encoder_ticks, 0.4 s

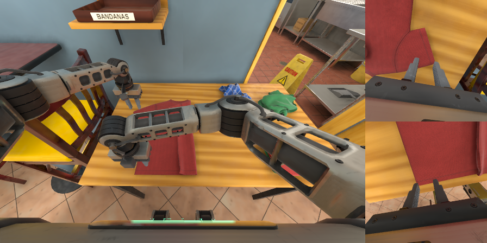R joints 67 -15 -95 85 -112 89 -79, 273 157 69, 0 0 -100, 0 -100 0, 34. L joints 77 31 -93 56 -94 77 -154, 567 250 66, -1 0 -100, 0 100 0, 34. Torso joints 451. Base. Head 0 52. Camera 115 0 517, 62 0 -79, 0 -100 0
2807,1882,963,3015,768,3061,1150,34,2926,2396,995,2687,980,2920,296,34,451,0,0,2048,2049,2639

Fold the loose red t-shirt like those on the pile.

2781,1847,933,2947,749,3023,1131,34,2901,2367,991,2633,972,2890,276,34,451,0,0,2048,2050,2639
